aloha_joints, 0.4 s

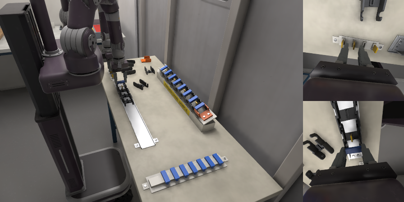R joints -54 30 50 88 0 12 -35, 254 79 59, 0 -1 -100, -100 1 0, 47. L joints 30 2 85 93 78 0 71, 233 289 48, -1 0 -100, -2 -100 0, 32. Torso joints 847. Base. Camera 50 -938 658, 30 75 -59, 93 -36 2
[0.519, 0.035, 1.479, 1.632, 1.361, -0.004, 1.243, 0.34, -0.945, 0.526, 0.870, 1.542, -0.006, 0.210, -0.614, 0.50, 0.847, 0.000, 0.000, 0.000]

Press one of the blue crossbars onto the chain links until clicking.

[0.517, 0.047, 1.518, 1.579, 1.360, -0.004, 1.243, 0.34, -0.946, 0.546, 0.873, 1.527, -0.007, 0.200, -0.613, 0.39, 0.847, 0.000, 0.000, 0.000]
